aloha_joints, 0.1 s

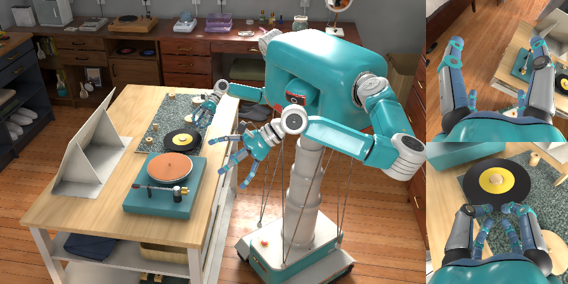R joints -22 4 31 122 61 -67 82, 332 -404 50, 79 29 -53, -11 -79 -60, 24, tips 0 -19 123, 18 0 123, 0 18 123, -18 0 123. L joints 64 69 -42 106 -109 58 -4, 592 259 374, 71 -35 -60, 24 -68 69, 126, tips 0 73 123, 73 0 123, 0 -73 123, -73 0 123. Torso joints 474. Base. Camera 1029 941 1026, -41 -71 -58, -86 52 -3
[1.118, 1.208, -0.728, 1.843, -1.902, 1.013, -0.071, 1.00, 0.000, 0.073, 0.123, 0.073, 0.000, 0.123, 0.000, -0.073, 0.123, -0.073, 0.000, 0.123, -0.384, 0.078, 0.537, 2.130, 1.067, -1.175, 1.426, 0.19, 0.000, -0.019, 0.123, 0.018, 0.000, 0.123, 0.000, 0.018, 0.123, -0.018, 0.000, 0.123, 0.474, 0.000, 0.000, 0.000]

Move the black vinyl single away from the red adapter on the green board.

[1.118, 1.208, -0.728, 1.844, -1.902, 1.013, -0.071, 1.00, 0.000, 0.073, 0.123, 0.073, 0.000, 0.123, 0.000, -0.073, 0.123, -0.073, 0.000, 0.123, -0.373, 0.069, 0.522, 2.081, 1.061, -1.146, 1.386, 0.19, 0.000, -0.019, 0.123, 0.018, 0.000, 0.123, 0.000, 0.018, 0.123, -0.018, 0.000, 0.123, 0.474, 0.000, 0.000, 0.000]
